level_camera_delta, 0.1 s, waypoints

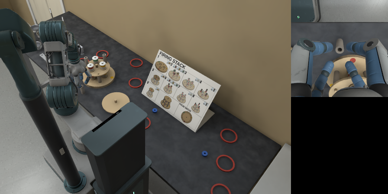R -391 1047 1072, 0 100 0, -1 0 100, 46, tips 0 -33 157, 33 0 158, 0 33 157, -32 0 157. Base. Camera 1907, 0 74 67, 100 0 0

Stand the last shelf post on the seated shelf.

R500520500500500500499i500500500m500500500r499500500 B499500500
